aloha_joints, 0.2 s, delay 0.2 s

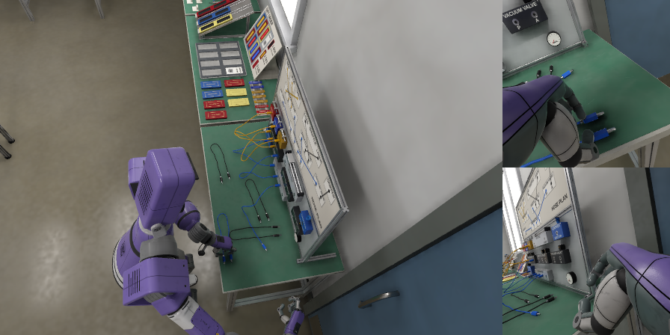R joints 59 46 -80 37 1 76 102, 475 -264 120, -10 86 -50, 80 37 47, 12, tips 18 28 106, 18 66 108, 6 43 74, -10 40 66. L joints 8 28 -59 125 -19 -70 73, 258 -3 23, 3 -26 -96, -100 -1 -3, 9, tips 18 -30 107, 18 -64 108, 6 -43 74, -10 -40 66. Torso joints 525. Base. Camera 167 -446 1576, 17 50 -85, 98 -19 8
[0.132, 0.493, -1.031, 2.174, -0.337, -1.219, 1.275, 0.09, 0.018, -0.030, 0.107, 0.018, -0.064, 0.108, 0.006, -0.043, 0.074, -0.010, -0.040, 0.066, 1.024, 0.809, -1.389, 0.647, 0.016, 1.332, 1.788, 0.12, 0.018, 0.028, 0.106, 0.018, 0.066, 0.108, 0.006, 0.043, 0.074, -0.010, 0.040, 0.066, 0.525, 0.000, 0.000, 0.000]

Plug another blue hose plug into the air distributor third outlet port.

[0.138, 0.486, -1.052, 2.149, -0.329, -1.187, 1.253, 0.10, 0.017, -0.029, 0.107, 0.018, -0.064, 0.108, 0.006, -0.044, 0.074, -0.010, -0.040, 0.066, 1.024, 0.809, -1.389, 0.648, 0.017, 1.332, 1.788, 0.12, 0.018, 0.028, 0.106, 0.018, 0.066, 0.108, 0.006, 0.043, 0.073, -0.010, 0.040, 0.066, 0.525, 0.000, 0.000, 0.000]
